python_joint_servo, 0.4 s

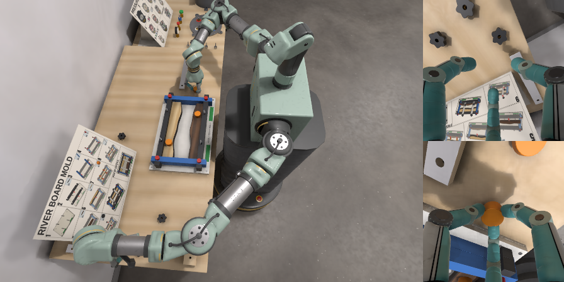R joints 89 59 -103 127 -128 94 42, 382 -268 33, 0 0 -100, -100 1 0, 24, tips 0 -22 146, 16 10 146, -17 10 146. L joints 93 56 -84 53 -134 119 45, 550 544 147, 0 0 -100, 3 100 0, 56, tips 0 36 147, 31 -18 147, -31 -18 147. Torso joints 376. Base. Camera 228 521 1002, 4 -43 -90, -100 -7 -1
right.servo_j([1.549, 1.025, -1.800, 2.225, -2.234, 1.647, 0.734])
right.gripper.move(0.024)
right.move_thumb(0.000, -0.022, 0.146)
right.move_index(0.016, 0.010, 0.146)
right.move_middle(-0.017, 0.010, 0.146)
left.servo_j([1.617, 0.973, -1.472, 0.932, -2.338, 2.085, 0.790])
left.gripper.move(0.056)
left.move_thumb(0.000, 0.036, 0.147)
left.move_index(0.031, -0.018, 0.147)
left.move_middle(-0.031, -0.018, 0.147)
torso.move(0.376)
base.move(0.000, 0.000, 0.000)

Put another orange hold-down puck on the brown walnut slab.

right.servo_j([1.673, 1.035, -1.750, 2.243, -2.136, 1.761, 0.672])
right.gripper.move(0.010)
right.move_thumb(0.000, 0.009, 0.128)
right.move_index(-0.019, -0.011, 0.116)
right.move_middle(0.019, -0.011, 0.116)
left.move_middle(-0.030, -0.018, 0.147)
